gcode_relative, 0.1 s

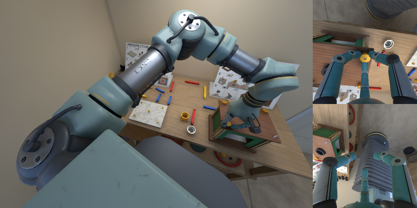R 336 -429 322, 0 29 -96, -100 0 0, 49, tips 0 -33 147, 28 16 147, -28 16 146. L 466 -90 180, 0 0 -100, -81 58 0, 20, tips 0 19 146, 15 -9 146, -15 -9 146. Base. Head 35 50. Camera 89 41 600, 52 37 -77, 57 -82 0

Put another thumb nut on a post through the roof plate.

T1 G91 G1 X0.0 Y0.0 Z0.0 A0.0 B0.0 C0.0 S49.4
T2 G91 G1 X-0.6 Y0.0 Z-0.6 A0.0 B0.0 C-0.2 S23.2
T2 M100 (thumb) 0.0 1.3 0.2
T2 M100 (index) 1.1 -1.3 0.2
T2 M100 (middle) -1.4 -1.2 0.2
